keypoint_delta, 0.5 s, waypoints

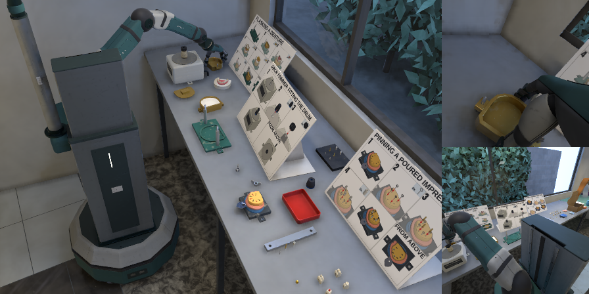R -30 1116 1975, -9 98 15, 86 0 51, 90, tips 15 -5 124, 21 100 126, 4 100 125. Base. Camera 1940, 0 66 75, 100 0 0

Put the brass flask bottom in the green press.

R500500500555500533445500467t502546496i499469500m500480499 B500500500
